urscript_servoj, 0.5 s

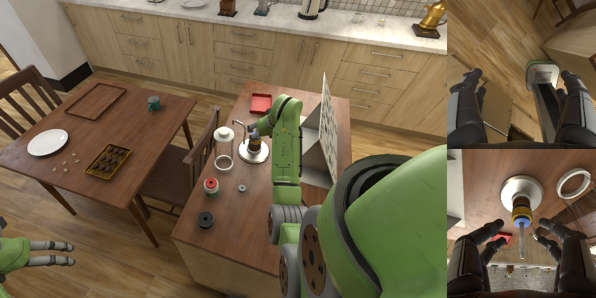R joints 32 5 33 83 152 112 39, 565 -455 169, 48 -13 -87, 26 97 0, 57, tips 18 -37 146, 18 37 146, -18 37 146, -18 -37 146. L joints 18 -36 95 58 69 -159 141, 416 307 202, 0 0 -100, 0 -100 0, 126, tips 18 74 147, 18 -74 147, -18 -74 147, -18 74 147. Torso joints 833. Base. Head -28 50. Camera 100 -36 796, 57 -30 -77, -47 -88 0
servoj([0.5541, 0.0835, 0.5802, 1.4461, 2.6461, 1.9555, 0.6825]) # right
rq_move(139) # right
set_thumb([0.018, -0.037, 0.146]) # right
set_index([0.018, 0.037, 0.146]) # right
set_middle([-0.018, 0.037, 0.146]) # right
set_ring([-0.018, -0.037, 0.146]) # right
servoj([0.3172, -0.6356, 1.6649, 1.0086, 1.2124, -2.7719, 2.4657]) # left
rq_move(0) # left
set_thumb([0.018, 0.074, 0.147]) # left
set_index([0.018, -0.074, 0.147]) # left
set_middle([-0.018, -0.074, 0.147]) # left
set_ring([-0.018, 0.074, 0.147]) # left
set_torso([0.833])
set_base([0.000, 0.000, 0.0000])
set_head([-0.4894, 0.8714])

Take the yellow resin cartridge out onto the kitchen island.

servoj([0.5302, 0.2058, 0.4155, 1.2874, 2.7693, 1.6733, 0.8098]) # right
rq_move(138) # right
set_middle([-0.018, 0.037, 0.147]) # right
set_ring([-0.018, -0.038, 0.146]) # right
servoj([0.3180, -0.6381, 1.6659, 1.0103, 1.2129, -2.7722, 2.4653]) # left
set_base([0.000, 0.000, 0.0003])
set_head([-0.4870, 0.8713])
